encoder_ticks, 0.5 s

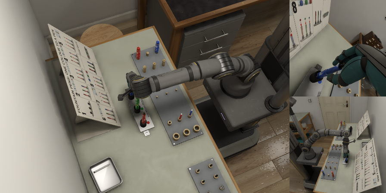R joints -12 40 -19 54 -25 90 95, 562 -93 964, 0 0 -100, -14 -99 0, 22, tips 13 22 104, 18 56 105, 3 56 105. Torso joints 432. Base. Camera 776 476 2148, -19 -39 -90, -92 38 3
1916,2509,1827,2658,1768,3078,3127,22,13,22,104,18,56,105,3,56,105,432,0,0,2048

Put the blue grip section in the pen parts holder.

1916,2509,1827,2658,1768,3077,3126,7,13,30,104,18,49,105,3,47,105,432,0,0,2048
